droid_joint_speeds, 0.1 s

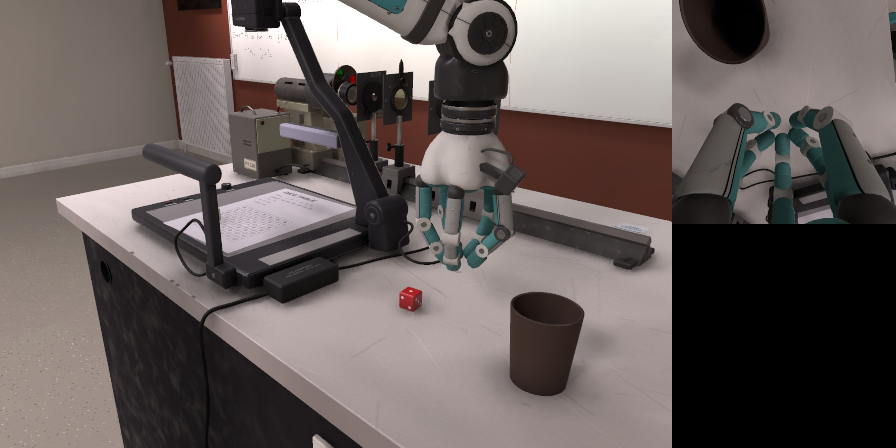R joints 80 68 48 0 64 -132, 191 -711 115, 0 0 -100, 61 80 0, 13, tips 0 -20 145, 20 -4 146, 8 10 147, -8 7 147, -19 -5 147. Torso joints 871. Camera -420 -603 379, 94 6 -35, 6 -100 -2

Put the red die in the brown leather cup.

[-0.08, 0.02, 0.08, 0.00, -0.10, 0.08, 0.75, 0.000, -0.026, 0.003, 0.018, -0.011, 0.001, 0.035, 0.053, 0.007, -0.030, 0.044, 0.006, -0.026, -0.014, 0.002, 0.000]
